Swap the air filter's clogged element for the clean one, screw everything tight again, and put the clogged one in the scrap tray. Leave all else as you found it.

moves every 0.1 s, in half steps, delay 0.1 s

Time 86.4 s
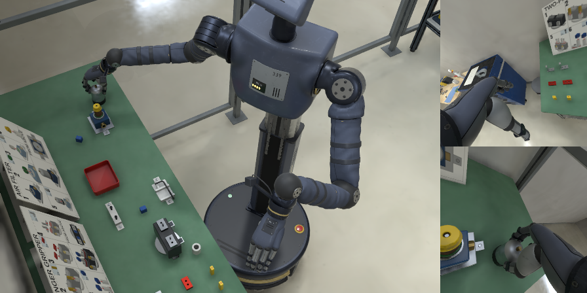C553 R377899620500600499402500522043t515517624i524575625m506575625r490543556l478542551e480844621 L530839414500600500548500588096t515512623i521394624m504394625r487393622l472396602e598842461

Rt506545482
hold
R500502500t503524494i498488497m501489497
R499506498t499500500i500499500m500499500
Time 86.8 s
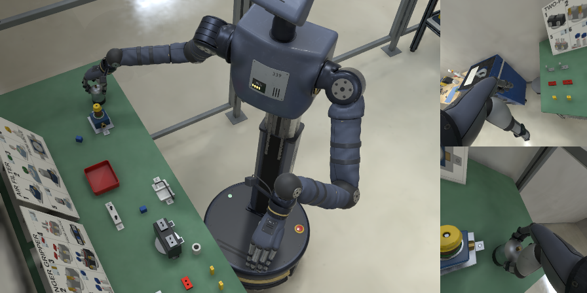C553 R377900619500600500402500522043t515517624i524575625m506575625r490543556l478542551e481844621 L530839414500600500548500588096t515512623i521394624m504394625r487393622l472396602e598842461

Rt499499500i500501500m500501500
Rt500498500i500503500m500503500
R502494499502510499500t500498500i500504500m500504500
R500468500500526500500t500492500i500508500m500508500r500499502l500499501
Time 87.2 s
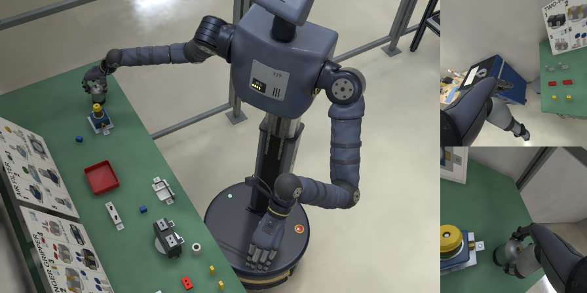C553 R377900619500600500403500523049t515514624i525578625m506578625r490543556l478542551e480845621 L530839414500600500548500588096t515512623i521394624m504394625r487393622l472396602e598842461

R500438497500546500500t500494500i499507500m500507500r500500504l501497503
R503412495500570500500t500497500i499503500m501503500r500498506l501498505
R504416486500586500500t501501500m501499500r500499503
R503446473500594497500i500499500r500500502l500500502e433520428
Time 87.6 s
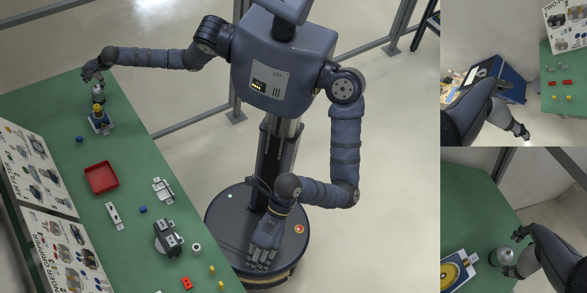C553 R377885619499600499421499561061t514508624i524584625m506585625r490541561l479539555e478849614 L531839414500600500548500588096t515512623i521394624m504394625r487393622l472396602e598842461

R504474462500598497500t500502500r500500502l500500503e424512418
R505488456502600499500t500501500e422506412
R505494454500600497500r500500502l500500503e421496407
R508496454500600497500r500500502e421486399
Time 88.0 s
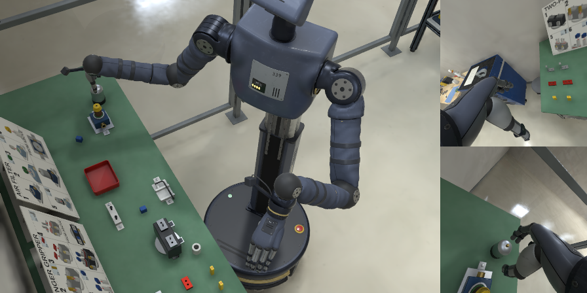C553 R378880609499600499492501600058t515510624i524584625m506583625r490541564l478539558e459852591 L530839414500600500548500588096t515512623i521394624m504394625r487393622l472396602e598842461

R508498457502594499500e427478381
R506500458502586499500r500499501l501500501e431468364
R507502459500582497500r500499501e431450367
R508502457500588497500e427426384
